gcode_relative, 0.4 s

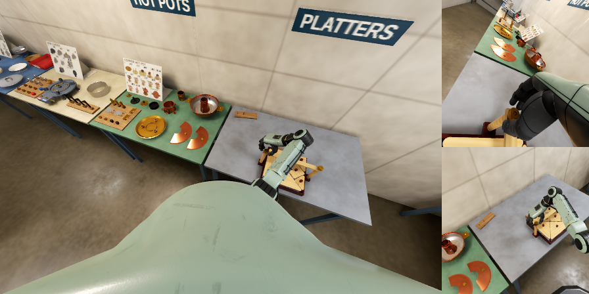R 573 -292 999, 0 0 -100, 71 70 0, 36, tips 25 28 149, 31 82 150, 8 83 150, -13 48 79. Base. Camera 98 0 1792, 54 -1 -84, -1 -100 0

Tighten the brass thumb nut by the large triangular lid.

G91 G1 X0.0 Y-0.3 Z-0.1 A-0.3 B-0.1 C30.2 S33.7
M100 (thumb) -2.3 1.1 -0.6
M100 (base) -0.3 0.0 0.0
